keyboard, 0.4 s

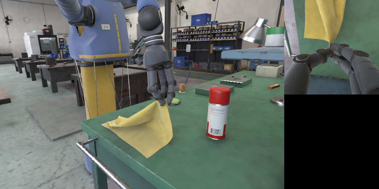R 68 179 565, 16 98 -15, 65 2 76, 0, tips 0 -9 177, 15 6 179, -15 7 178. Camera 1175, -1 28 96, 100 3 0

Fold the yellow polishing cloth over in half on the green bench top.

> a28 f6 s36 e9
